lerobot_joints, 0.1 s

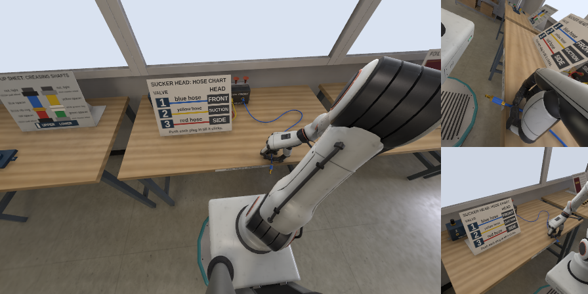R joints 45 16 125 13 78 -155, 363 -155 834, -11 5 -99, 38 93 1, 0, tips 26 56 151, 27 78 154, 9 62 91, -14 58 81, -31 59 73. Torso joints 463. Base. Camera 11 149 1518, 56 -5 -83, -10 -100 0
{"j1.pos": 45.0, "j2.pos": 16.0, "j3.pos": 124.9, "j4.pos": 13.0, "j5.pos": 78.0, "j6.pos": -154.8, "grip.pos": 0, "thumb_x.pos": 25.7, "thumb_y.pos": 56.2, "thumb_z.pos": 151.4, "index_x.pos": 26.9, "index_y.pos": 78.3, "index_z.pos": 153.6, "middle_x.pos": 9.4, "middle_y.pos": 62.0, "middle_z.pos": 90.7, "ring_x.pos": -14.1, "ring_y.pos": 58.5, "ring_z.pos": 81.0, "little_x.pos": -30.7, "little_y.pos": 59.0, "little_z.pos": 73.5, "t1.pos": 463.3, "forward.pos": 0.0, "left.pos": 0.0, "turn_left.pos": 0.0}

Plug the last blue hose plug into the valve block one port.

{"j1.pos": 45.0, "j2.pos": 15.7, "j3.pos": 124.9, "j4.pos": 12.7, "j5.pos": 78.3, "j6.pos": -154.8, "grip.pos": 0, "thumb_x.pos": 25.7, "thumb_y.pos": 63.2, "thumb_z.pos": 149.3, "index_x.pos": 27.9, "index_y.pos": 71.8, "index_z.pos": 151.5, "middle_x.pos": 9.4, "middle_y.pos": 63.0, "middle_z.pos": 89.7, "ring_x.pos": -14.8, "ring_y.pos": 59.7, "ring_z.pos": 79.7, "little_x.pos": -30.3, "little_y.pos": 59.2, "little_z.pos": 72.5, "t1.pos": 463.1, "forward.pos": 0.0, "left.pos": 0.0, "turn_left.pos": 0.0}
